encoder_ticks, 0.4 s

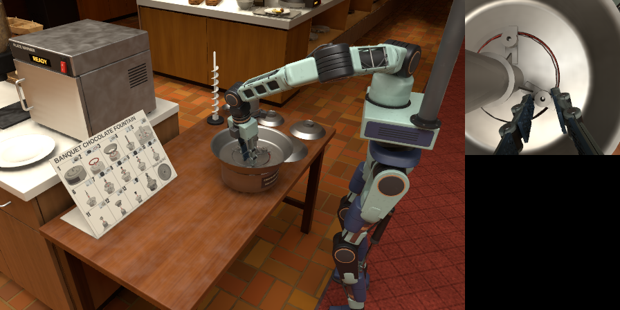R joints -64 78 -60 94 63 63 106, 472 166 141, -12 -19 -97, -85 52 0, 31. Torso joints 448. Base. Camera 151 1313 923, 27 -80 -54, -95 -33 1
1316,2931,1368,3114,2768,2761,3250,31,448,0,0,2048

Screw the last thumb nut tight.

1285,2902,1389,3161,2750,2676,3018,31,447,0,0,2048
